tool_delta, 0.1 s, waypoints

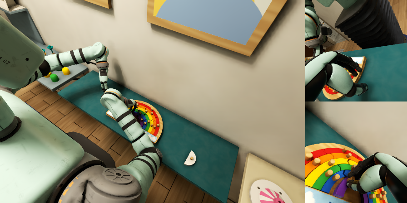R -73 645 472, -1 100 -1, 75 2 67, 3, tips 13 30 104, 21 46 105, 5 47 105. L -229 607 605, 0 100 0, -31 0 95, 26, tips 13 -20 104, 20 -58 106, 6 -59 105. Base. Camera 707, 6 76 65, 100 -8 0

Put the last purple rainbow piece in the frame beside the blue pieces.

R502502513504502496497t501508498i498495498m500497498 L500500500500500500499t500500500i500500500m500500500 B500500500
